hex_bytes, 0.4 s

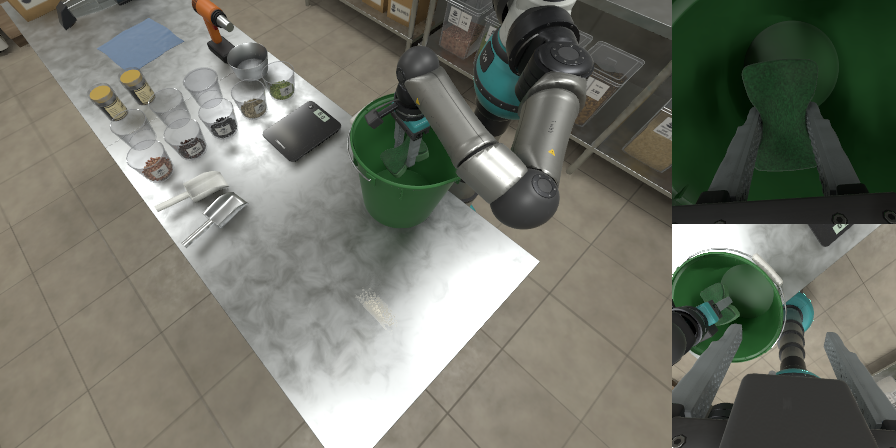R 74 320 651, 0 100 0, 5 0 100, 80. L 127 610 487, 4 100 3, -47 0 88, 40. Camera 1722, -4 89 45, 100 5 0

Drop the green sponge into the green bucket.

8008008008008008000007FE8048167FF7F27F887E
